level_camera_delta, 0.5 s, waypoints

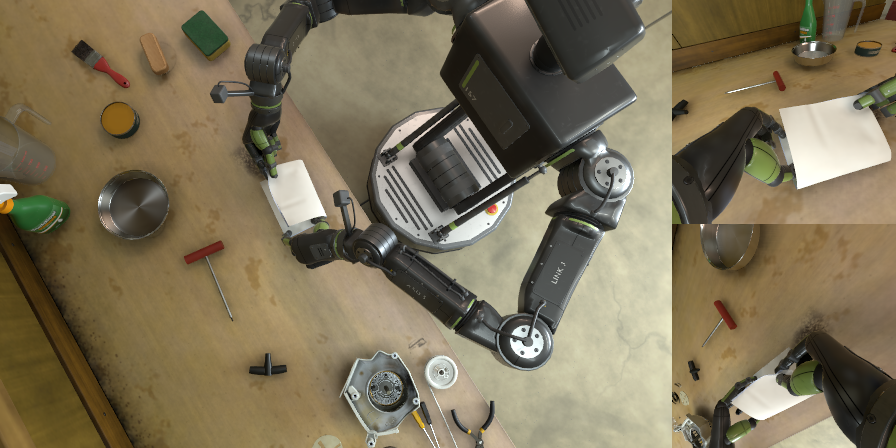R -139 1009 244, 32 33 -89, -57 82 10, 0, tips 12 41 124, 20 50 125, 7 45 63, -10 43 55, -22 42 51. L -75 1058 134, -23 87 44, 90 1 44, 29, tips 17 -17 124, 16 -77 125, 6 -44 74, -10 -40 67, -22 -39 59. Camera 1072, 0 99 13, 100 0 0

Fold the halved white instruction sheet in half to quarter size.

R495531493540524442500t505514495i500487494m500500501r500500500l501499501 L500506500500500500501t497501500i499500500m500500501r500500500l500500500
